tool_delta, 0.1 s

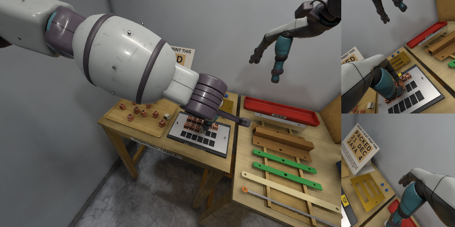R 343 230 458, 0 100 0, -5 0 100, 119, tips 21 -14 152, 30 130 154, 6 130 154. L 144 397 333, 3 100 5, -42 6 -90, 5, tips 22 -40 153, 24 -75 155, 9 -56 78. Base. Head -3 46. Camera 486, 0 72 70, 100 0 0

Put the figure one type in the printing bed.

R500500499t500500500i500500500m500500500 L510500504502500490495t501487496i502513496m500500500 B500500500
